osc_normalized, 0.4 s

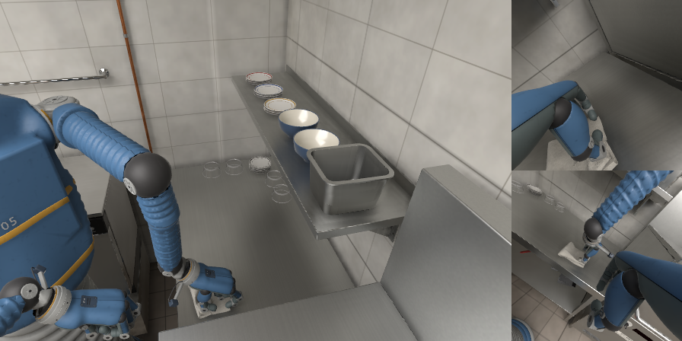R 392 44 1055, 0 0 -100, 65 76 0, 13, tips 29 48 176, 31 103 179, 11 70 119, -19 65 107. L 546 355 867, 2 2 -100, -72 -69 -3, 14, tips 30 -47 176, 31 -104 178, 11 -70 119, -18 -64 107. Camera 1019 -175 2003, -42 70 -58, 86 52 0

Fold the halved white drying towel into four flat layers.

[0.000, 0.000, 0.000, 0.000, 0.000, 0.000, 0.83, 0.000, 0.000, 0.000, 0.000, 0.000, 0.000, 0.000, 0.000, 0.000, 0.000, 0.000, 0.000, -0.001, 0.007, -0.062, 0.002, 0.002, -0.041, 0.81, 0.000, 0.000, 0.000, 0.000, 0.000, 0.000, 0.000, 0.000, 0.000, 0.000, 0.000, 0.000]
